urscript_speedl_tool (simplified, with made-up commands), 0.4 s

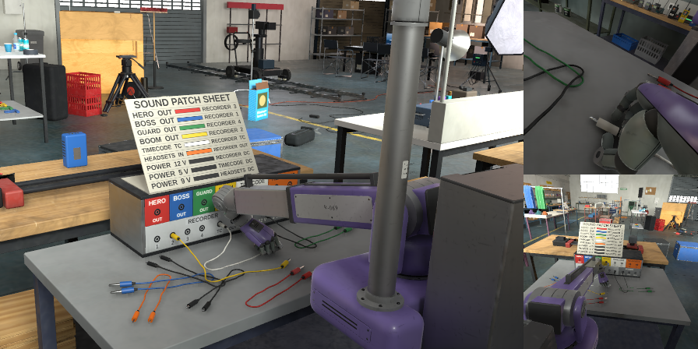R 51 754 1704, 20 93 31, 84 0 -55, 8, tips 18 28 104, 18 67 105, 6 36 86, -9 32 78, -19 32 70. Base. Camera 751, 1 28 96, 100 -4 0

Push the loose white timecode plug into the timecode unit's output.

speedl(in_tool([-0.001, 0.001, 0.000, 0.00, 0.00, 0.00]), a=5)
rq_move(231)
set_thumb([0.000, 0.000, 0.000])
set_index([0.000, 0.000, 0.000])
set_middle([0.000, 0.000, 0.000])
set_ring([0.000, 0.000, 0.000])
set_little([0.000, 0.000, 0.000])
set_base([0.000, 0.000, 0.000])
